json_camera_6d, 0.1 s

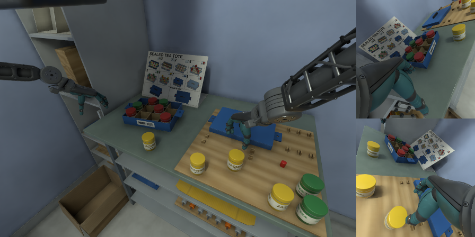R 214 71 587, 4 81 59, -32 -55 78, 70, tips 15 4 125, 24 89 126, 7 89 125, -10 40 66. L -417 -46 807, 5 81 59, -86 33 -38, 96, tips 15 12 123, 21 -106 124, 4 -106 125, -13 -107 122. Base. Camera 532, -5 -81 -59
{"right": {"position": [0.214, 0.071, 0.587], "rotation": [-0.947, 0.219, -0.235, -0.318, -0.545, 0.776], "gripper": 0.070, "thumb": [0.015, 0.004, 0.125], "index": [0.024, 0.089, 0.126], "middle": [0.007, 0.089, 0.125], "ring": [-0.010, 0.040, 0.066]}, "left": {"position": [-0.417, -0.046, 0.807], "rotation": [0.503, 0.490, -0.712, -0.863, 0.328, -0.384], "gripper": 0.096, "thumb": [0.015, 0.012, 0.123], "index": [0.021, -0.106, 0.124], "middle": [0.004, -0.106, 0.125], "ring": [-0.013, -0.107, 0.122]}, "base": [0.000, 0.000, 0.000]}

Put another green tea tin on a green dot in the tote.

{"right": {"position": [0.233, 0.078, 0.576], "rotation": [-0.949, 0.219, -0.229, -0.313, -0.545, 0.777], "gripper": 0.071, "thumb": [0.015, 0.004, 0.125], "index": [0.024, 0.089, 0.126], "middle": [0.007, 0.089, 0.125], "ring": [-0.010, 0.040, 0.066]}, "left": {"position": [-0.418, -0.046, 0.807], "rotation": [0.504, 0.491, -0.711, -0.863, 0.328, -0.385], "gripper": 0.096, "thumb": [0.015, 0.012, 0.123], "index": [0.021, -0.106, 0.124], "middle": [0.004, -0.106, 0.125], "ring": [-0.013, -0.107, 0.122]}, "base": [0.000, 0.000, 0.000]}
